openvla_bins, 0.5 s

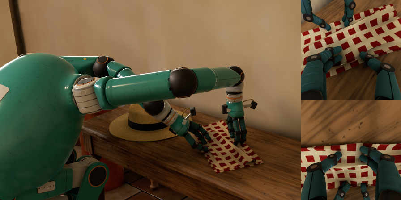R 308 137 1811, 9 94 34, 23 31 -92, 42, tips 0 -30 145, 12 29 147, -12 29 147. L 194 156 1782, 78 59 21, -14 48 -86, 41, tips 0 29 145, 12 -29 146, -12 -29 147. Camera 1243, -8 -94 -34

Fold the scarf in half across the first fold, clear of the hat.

128 130 130 128 128 128 85 128 128 128 128 128 128 128 128 128 128 128 129 119 129 129 84 128 128 128 128 128 128 128 128 128
